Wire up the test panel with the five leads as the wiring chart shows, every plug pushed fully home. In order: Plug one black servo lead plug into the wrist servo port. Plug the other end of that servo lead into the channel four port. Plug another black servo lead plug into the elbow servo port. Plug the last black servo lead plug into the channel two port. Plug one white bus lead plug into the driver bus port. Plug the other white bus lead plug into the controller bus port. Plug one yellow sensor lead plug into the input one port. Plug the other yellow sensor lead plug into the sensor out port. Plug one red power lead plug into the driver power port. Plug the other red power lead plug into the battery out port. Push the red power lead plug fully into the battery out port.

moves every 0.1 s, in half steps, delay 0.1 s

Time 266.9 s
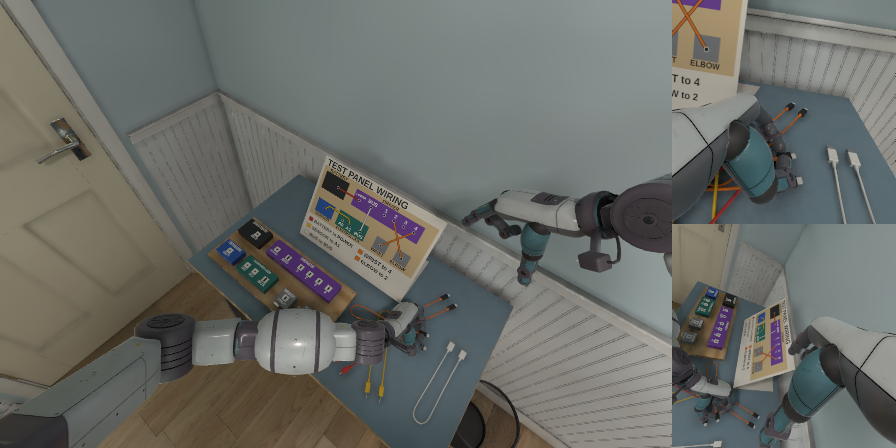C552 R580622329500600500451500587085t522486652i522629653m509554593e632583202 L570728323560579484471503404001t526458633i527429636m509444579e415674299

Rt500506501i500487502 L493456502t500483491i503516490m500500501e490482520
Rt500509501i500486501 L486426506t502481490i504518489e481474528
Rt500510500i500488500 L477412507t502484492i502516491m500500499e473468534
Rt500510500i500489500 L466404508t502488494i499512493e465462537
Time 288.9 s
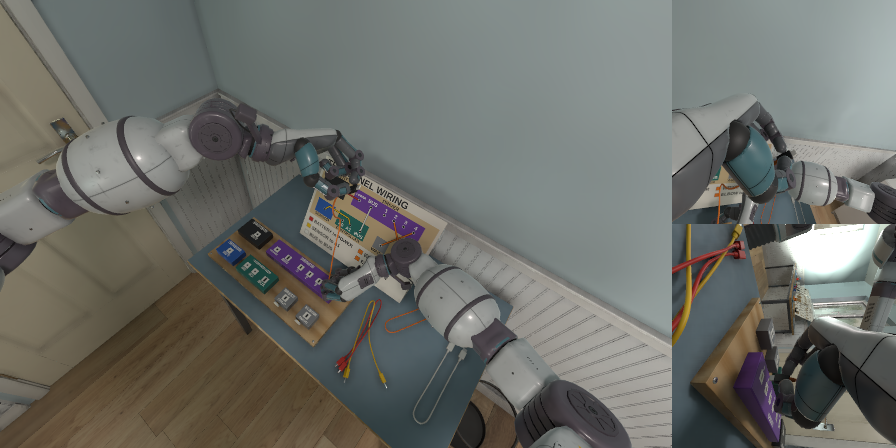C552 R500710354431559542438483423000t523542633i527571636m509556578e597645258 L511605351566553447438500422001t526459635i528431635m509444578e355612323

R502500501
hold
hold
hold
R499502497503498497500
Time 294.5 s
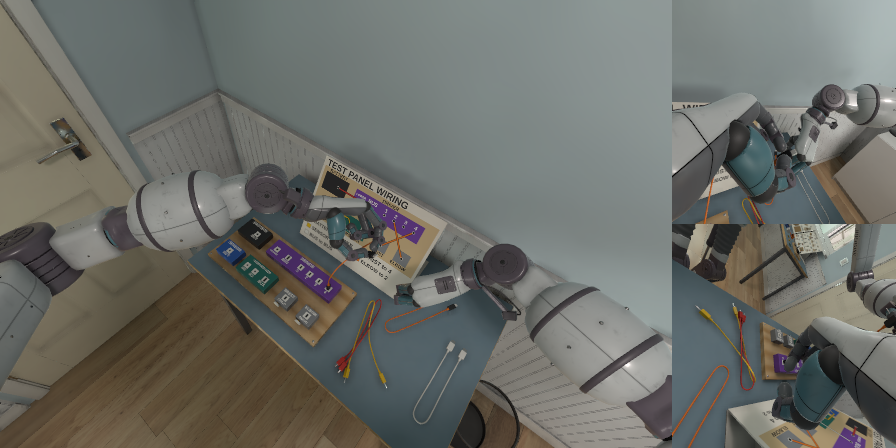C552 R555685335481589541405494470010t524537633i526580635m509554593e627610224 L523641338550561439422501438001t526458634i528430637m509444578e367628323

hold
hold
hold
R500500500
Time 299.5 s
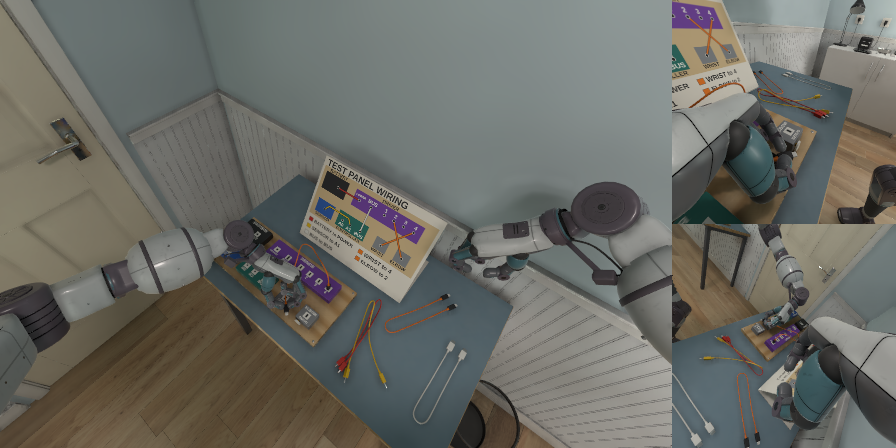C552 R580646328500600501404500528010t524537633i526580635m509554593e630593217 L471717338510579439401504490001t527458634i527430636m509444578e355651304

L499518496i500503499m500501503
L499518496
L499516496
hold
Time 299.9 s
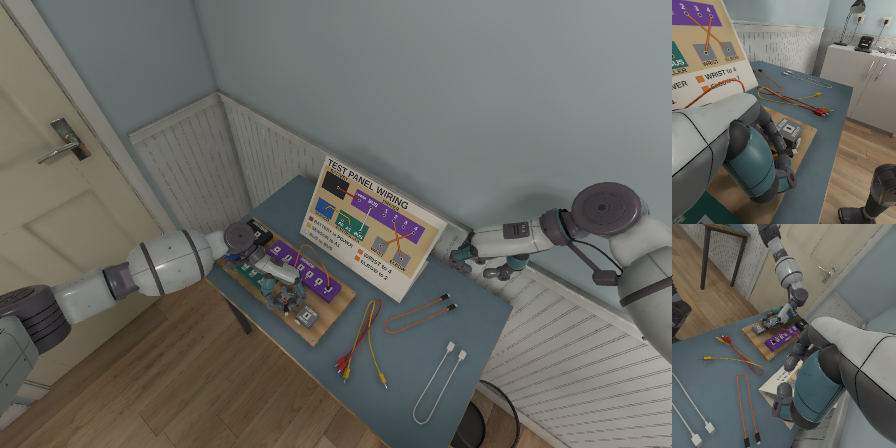C552 R580646328500600501404500528010t524537633i526580635m509554593e630593217 L471720338510579439401504489001t526459633i527429636m509445582e356652303

hold
Lt499496499m500500502
Lt499494498i501505498
Lt500488495i502510495m500500502
Lt501482492i503516492m500499500
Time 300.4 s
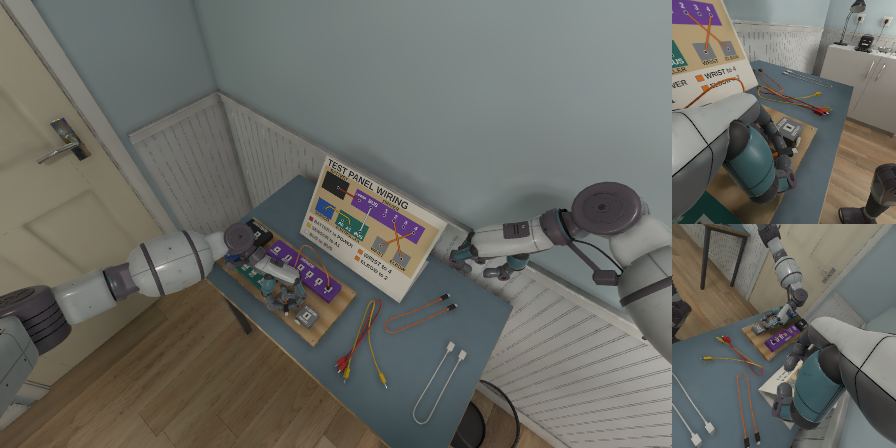C552 R580646328500600501404500528010t524537633i526580635m509554593e630593217 L471720338510579439401504489001t526458633i527429636m509445583e356652303

Lt501480490i504519489m500499498
L501504498m500499497
L501492498500500500500m500500497
L499480497504498501500m500500497
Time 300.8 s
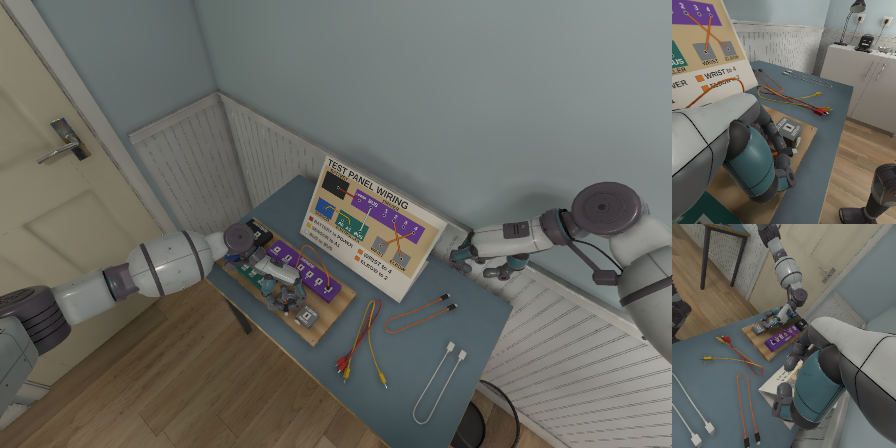C552 R580646328500600501404500528010t524537633i526580635m509554593e630593217 L471720337510579439401505489000t526457633i527430635m509444582e356652303

L498478499516492503500t501482491i503517490
L497484501524486503500t501486494i503514493m500499498e454472488
L498490499529482503500t501490496i501511495m500499498
L498490499532480504500t502488495i499512494m500500499
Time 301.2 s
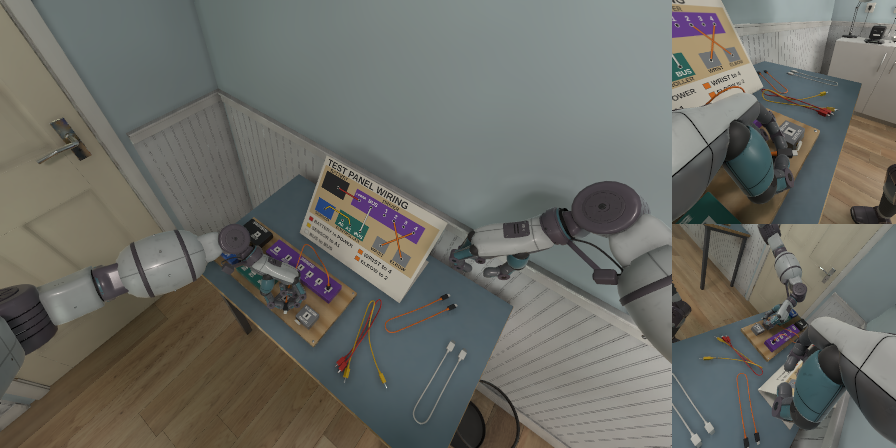C552 R580646328500600501404500528010t524537633i526580635m509554593e630593217 L471716338512585448401504484000t524457633i530430636m509444579e349649302

L498490499532480506500t503486493i501514492
L499488502532482506500t503484492i503516491
L499490502532482506500t504482491i504518490m500500501
L500492500531482508500t504481490i501519488
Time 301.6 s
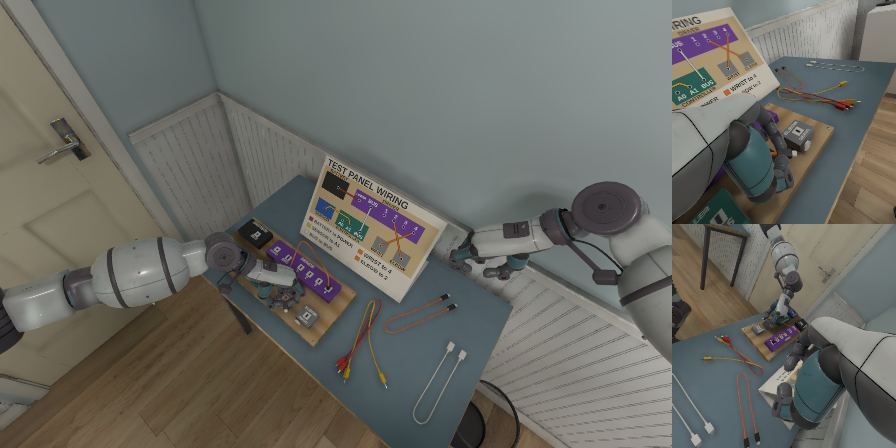C552 R580645328500600501404500528010t524537633i526580635m509554593e630593217 L471714339514595472404505471000t523457633i530430636m509444578e340643298

L500492500531482509500t505480489
L500492500531482509500
L499492502531482509500
L499492504530480511500
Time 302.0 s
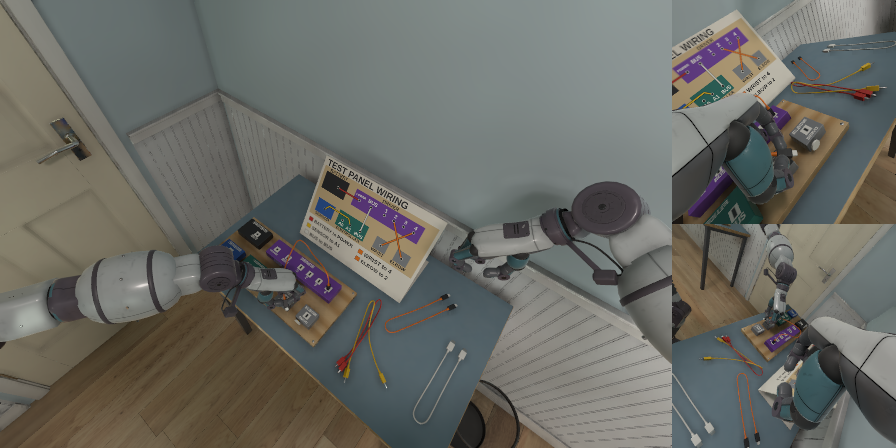C552 R580646328500600501404500528010t524537633i526580635m509554593e630593217 L471713340510599496409507460000t524457633i528430636m509444579e336643295

L499494504529480513500
L499494504529482515500e515534486
L499494504531482516500
L501494504530480518500
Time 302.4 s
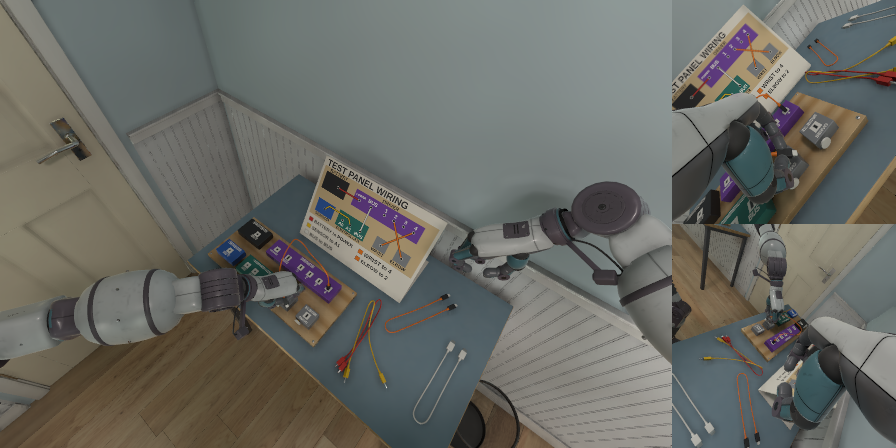C552 R580646328500600501404500528010t524537633i526580635m509554593e630593217 L470711342500598518414509449000t524457633i528430636m509444579e337650290

L501496504528480519500
L500496506528480519500
L499498504528480519500
L499498504527480521500
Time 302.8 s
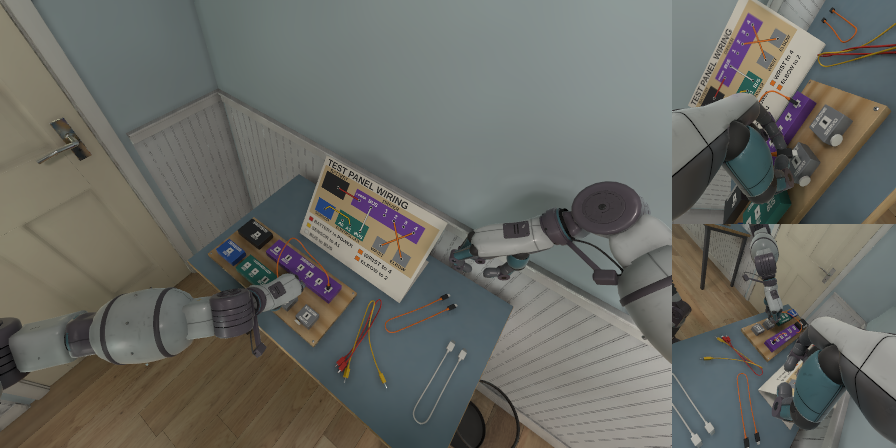C552 R580645328500600501404500528010t524537633i526580635m509554593e630593217 L470709344484592537421511439000t524457633i528430636m509444579e344658288

L500498506526480523500e553534506
L500502506524480524500
L501504504524480524500
L501508503524482524500
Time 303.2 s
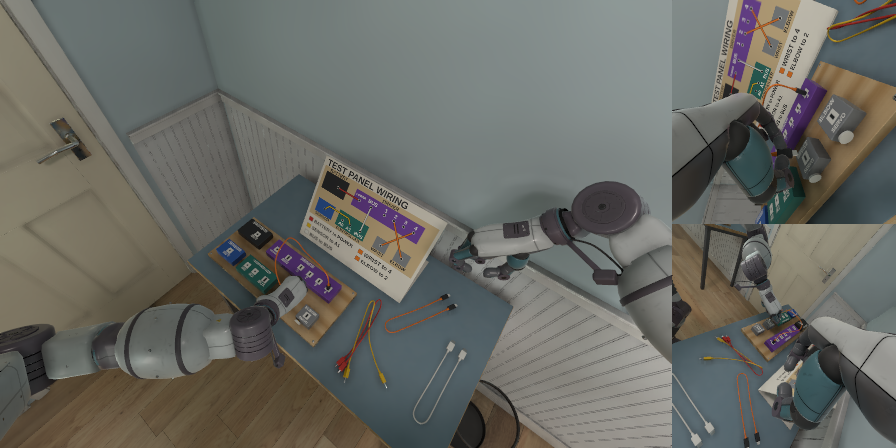C552 R580645328500600501404500528010t524537633i526580635m509554593e630593217 L469708346466580550429513431000t524457633i528430636m509444579e354666289

L501508503520482523500
L499508502517484520500
L500514500510490514500
L500518500505494510500
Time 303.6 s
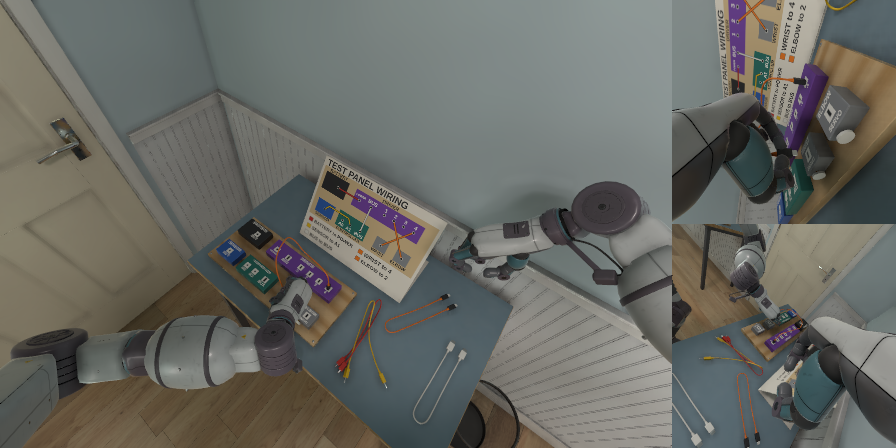C552 R580646328500600501404500528010t524537633i526580635m509554593e630593217 L468708347448565556436514424000t524457633i528430636m509444579e365672289

L500512500t505482491i502517490
L500506500t505486493i502513493m500500499
Lt504490495i500510495m500500498
Lt503490496m500500499
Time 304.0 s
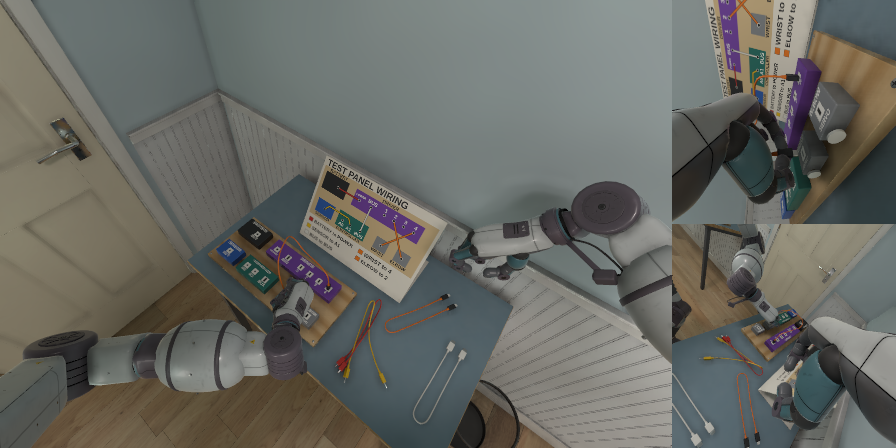C552 R580646328500600501404500528010t524537633i526580635m509554593e630593217 L468710347444561556437513423000t525457633i530430636m509444579e368673289

Li500509495
Lm500500501
hold
hold
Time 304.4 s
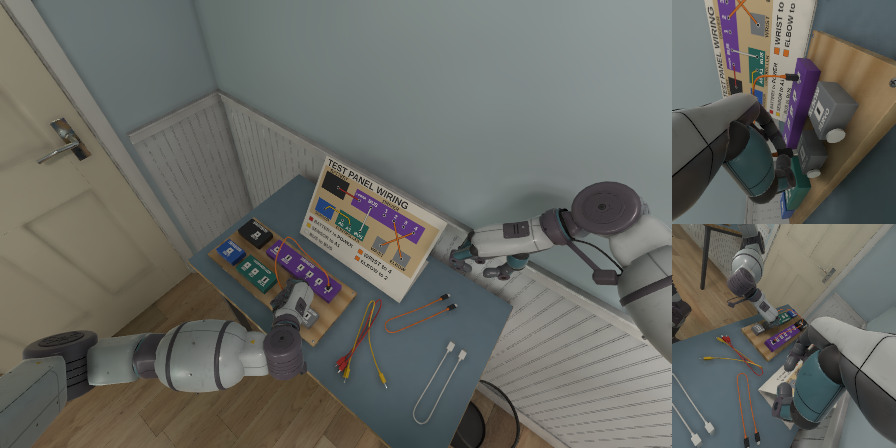C552 R580646328500600501404500528010t524537633i526580635m509554593e630593217 L468710347444561556437513423001t526458633i528429636m509444578e368673289

hold
hold
hold
L500502500498502508500e505494512
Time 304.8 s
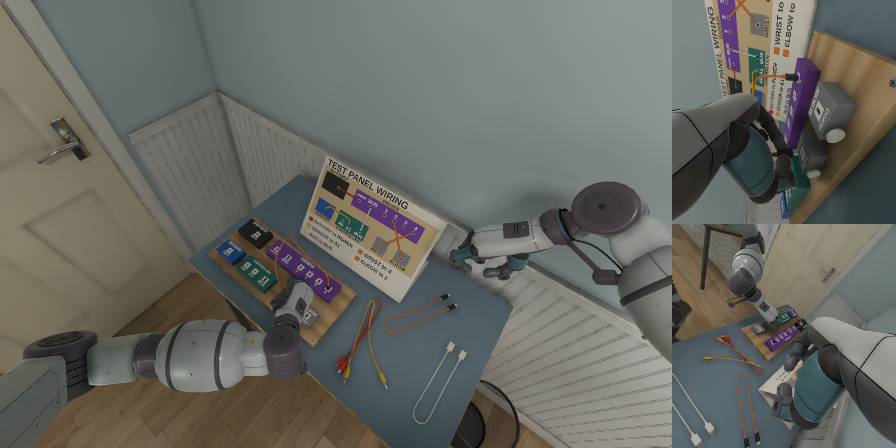C552 R580646328500600501404500528010t524537633i526580635m509554593e630593217 L468710347444561556437513423001t526458633i528429636m509444578e368673289

L500504500494502513500
L501504503495502509500
L502506501499500504500
L500506500
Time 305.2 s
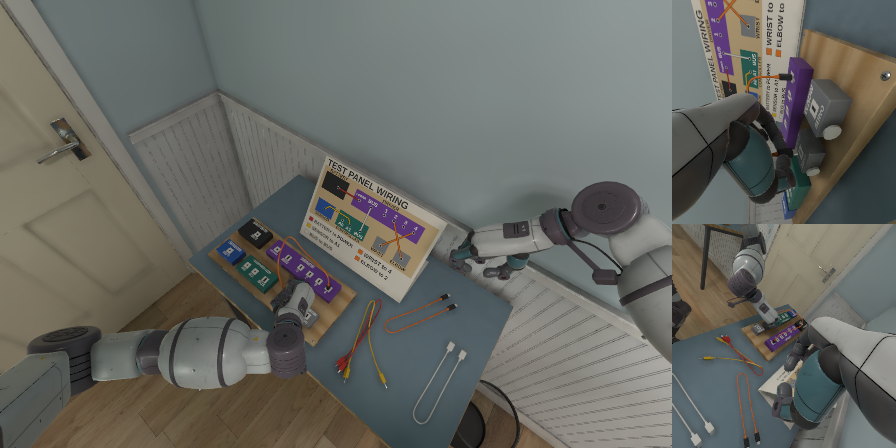C552 R580646328500600501404500528010t524537633i526580635m509554593e630593217 L468711348441559555436507424001t526458633i528429636m509444578e369672291

L498504499
L498506499
L500508500
L500510500
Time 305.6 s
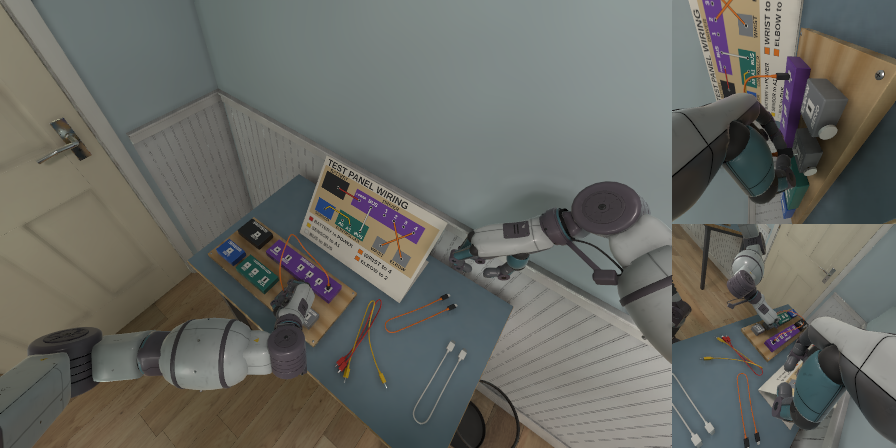C552 R580646328500600501404500528010t524537633i526580635m509554593e630593217 L468712347441559555436507423001t526458633i528429636m509444578e369673290

L499510502
L497510501t503488495i501511494
L497512501t504486494i502513493
L497514501t504485493i502515492
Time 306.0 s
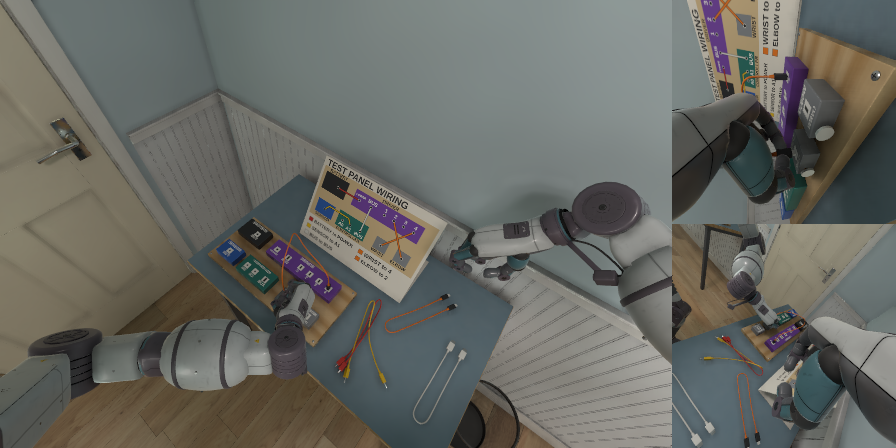C552 R580646328500600501404500528010t524537633i526580635m509554593e630593217 L468713347441559555436507424000t525457633i527429636m509444578e369673290

L497516501t504483492i503516491
L497518501t505481491i504518490
L497518501t506480491
Li502519489
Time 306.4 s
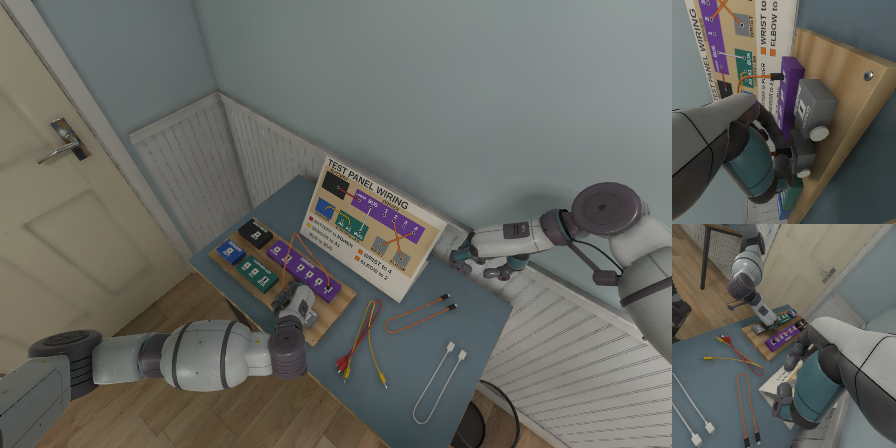C552 R580646328500600501404500528010t524537633i526580635m509554593e630593217 L468715347441559555436507423000t524457633i528430635m509444578e369674289

Li504518490
hold
L497512501
R503500503
R518498501498504499500 L497508501
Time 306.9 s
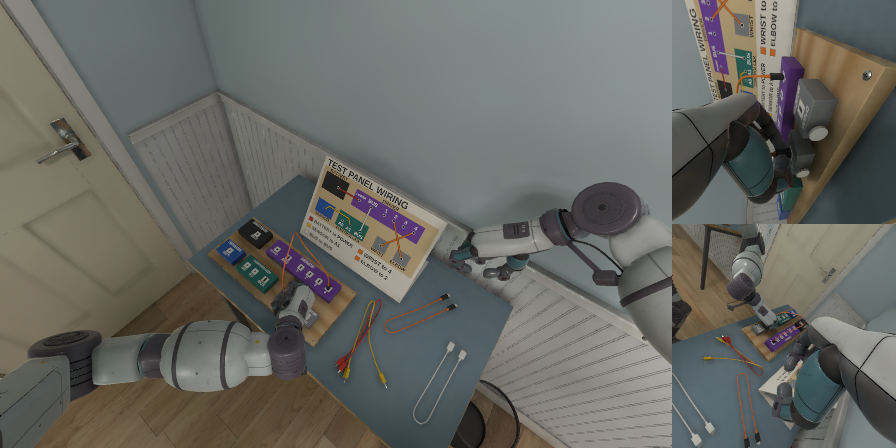C552 R580646328500600501404500528010t524537633i526580635m509554593e630593217 L468715347441559555436507424000t524457633i527430635m509444578e369674289

R534498500497512501500 L499506502500500500500t505485494i503514493
R549498498499520502500 L499504502t501495498i501505498
R557498497500528500500 L500504500t499500500i499500500
R562496496501532498500 Lt499501500i499500500
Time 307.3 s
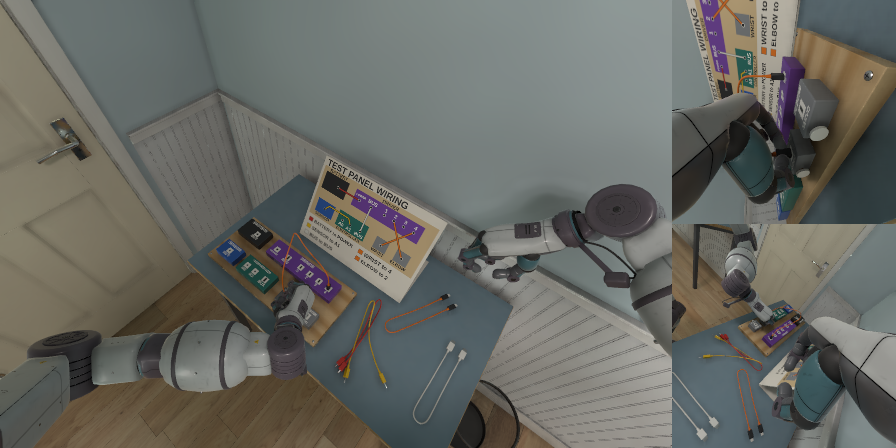C552 R586645328500600499407500536010t524537633i526580635m509554593e631593213 L468715347442560555436508424000t524457633i528429636m509444578e369674289

R564498497501534498500 Li500500499
R562498496502534501500 L499500502t501501499i500500499
R562500496502534501500 L499500502t502503499i500497499
R562500494500532500500 Lt502507500i499491500m500501504
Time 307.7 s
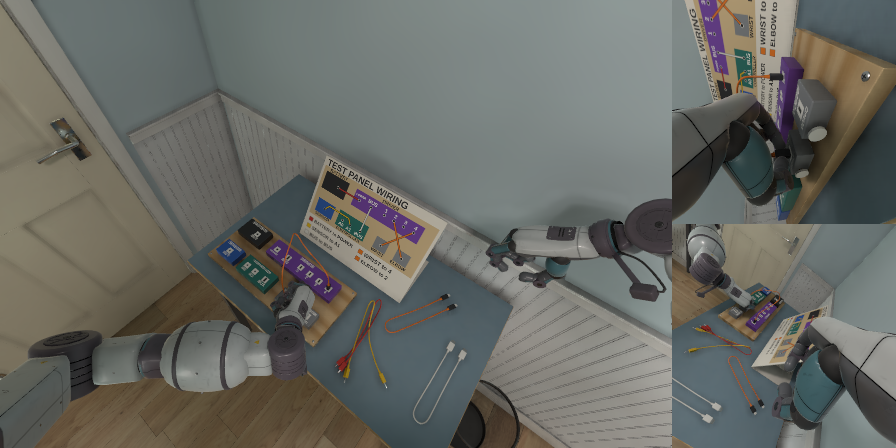C552 R600645327500600500419500558010t524537633i526580635m509554593e632591204 L468715347441560555436507424003t523459633i527428635m509444578e369674289

R562500494500532500500 Lt501507501i499491500m500502509
R562500494501534498500 Lt500504501i499495500m500502509
R560500495501532498500 L503496499t500499500m500501509
R552498495500528500500 L509476492t500497500i500501500m500500506e507494511
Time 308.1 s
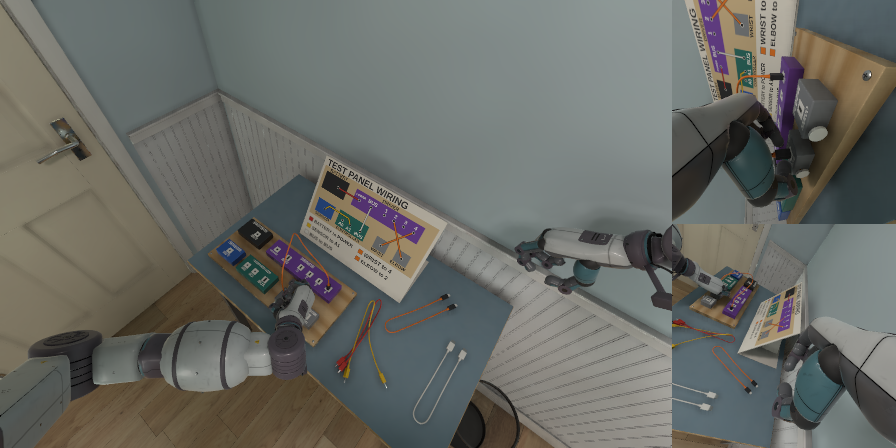C552 R614645326500600499436500577010t524537633i526580635m509554593e632589197 L468715348441559555436507424013t524466633i526419635m509446586e369674289

R545498497502522501500 L519452487m500499505
R536498499501514498500 L534432483
R528500498501508498500 L548422481497498497500e552502522
L564426484489490488500e573508521
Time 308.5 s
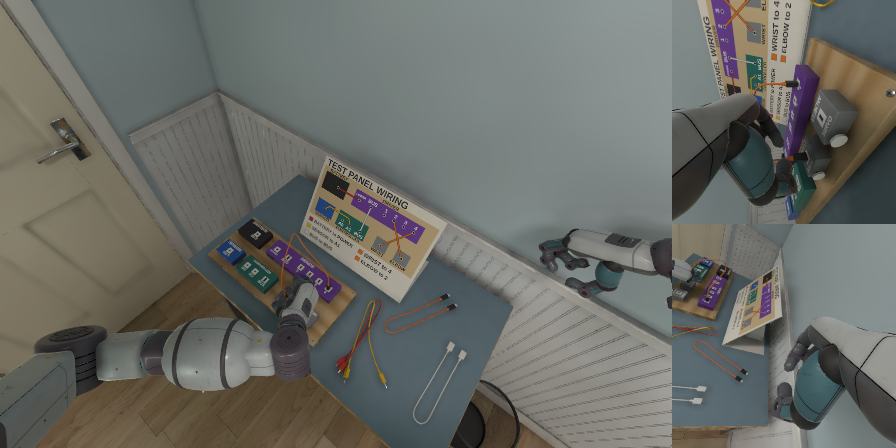C552 R624644325500600499450500587010t524537633i526580635m509554593e632588193 L472706345442560555436508424010t524463633i526420635m509446593e373673292

R504500499 L573444487483482480500e593518512
L582464492482478476500e602524502
L588478494483478474500e604524495
L592488495483480474500e602522488
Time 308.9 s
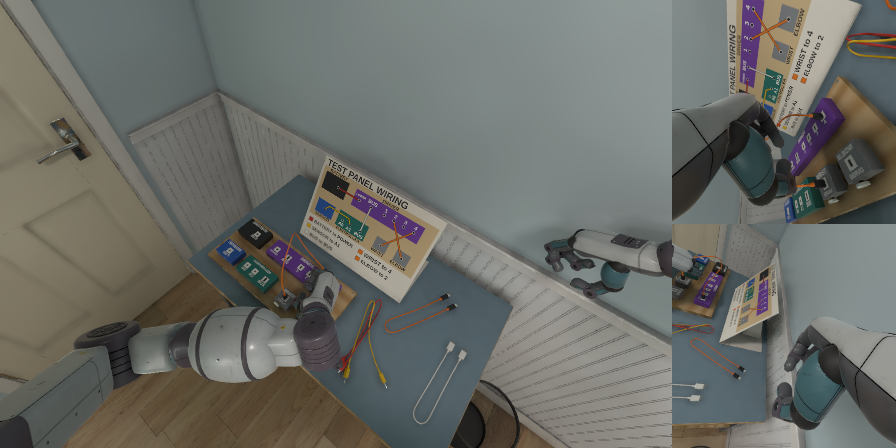C552 R626644325500600500451500587010t524537633i526580635m509554593e632588192 L488694342445572542446507416010t524463633i526420635m509445593e391676294

L592496495485480472500e598520480
L591500497488480471500e593518476
L592500499488480471500e589514475
L592502499489480469500e586512472
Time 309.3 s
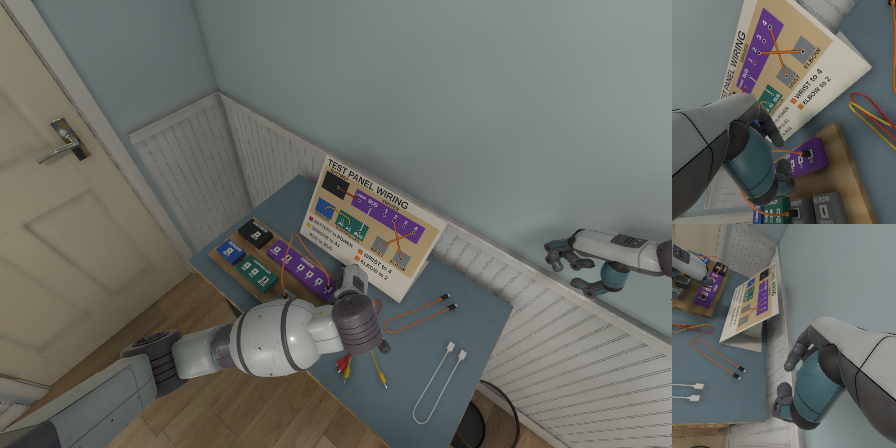C552 R626644325500600500451500587010t524537633i526580635m509554593e632587192 L508693340457587524461507408010t524463633i526420635m509445593e413681291

L590502499490480470500e580508470
L590502499493482469500e567496485
L592500499495482467500e550476515
L592500499495480467500e539462537
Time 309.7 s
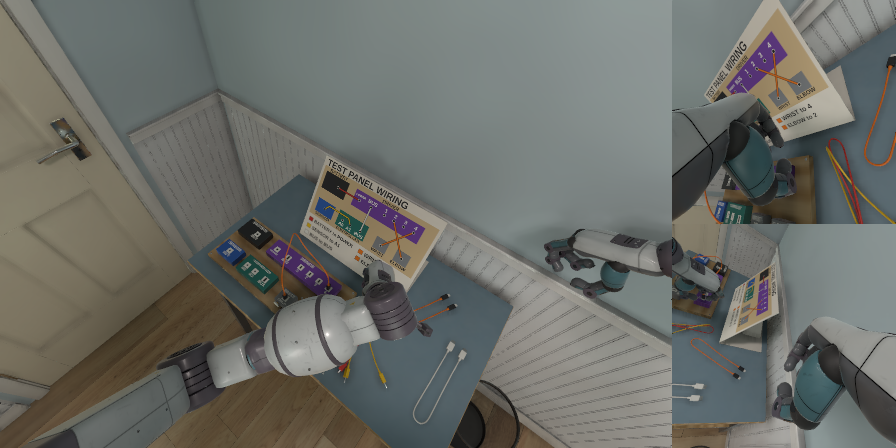C552 R626644325500600500451500587010t524537633i526580635m509554593e632587192 L529693339474596511478505403010t524463633i526420635m509445593e432682286

L592502501495480467500e535458542
L590504501497480468500e534456540
L592504499500480466500e532456537
L592504499500480466500e533454535
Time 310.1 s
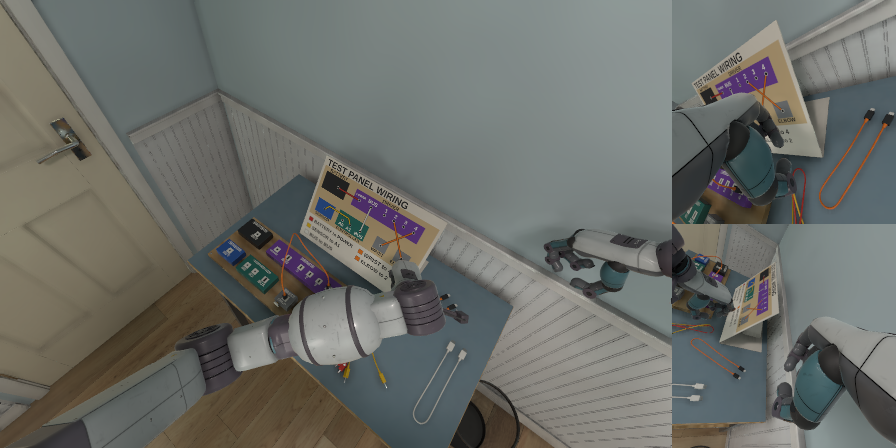C552 R626644325500600500451500587010t524537633i526580635m509554593e632588192 L551694339496600505495505400010t524463633i526420635m509445593e441672294

L590508499500482466500e534454531
L590512501502482465500e535454528
L589518498504480466500e539454523
L584534499504480466500e541458517
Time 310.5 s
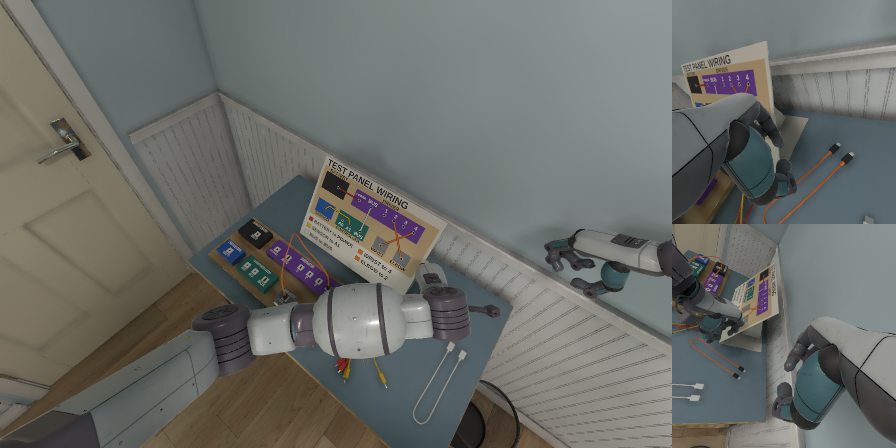C552 R626644325500600500451500587010t524537633i526580635m509554593e632587192 L572696338519598507511505401010t524463633i526420635m509445593e450662300

L576548498506480466500e539464510
L558568501508480467500e532488491
L544578501508480467500e525518468
L527582500509482471500e515538457
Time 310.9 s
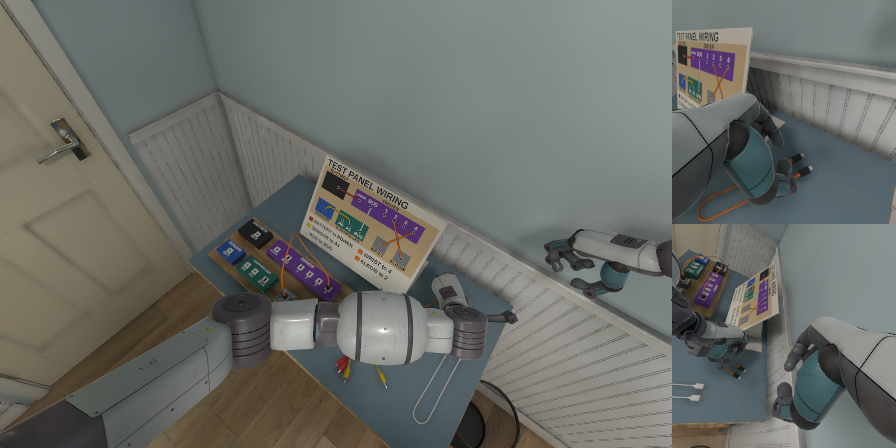C552 R626644325500600500451500587010t524537633i526580635m509554593e632588192 L590705339540590516528505404010t524463633i526420635m509445593e460655301

L513576498510486476500e509540457
L507560498508490481500e504530466
L502544501505494489500e503516478
L497528501
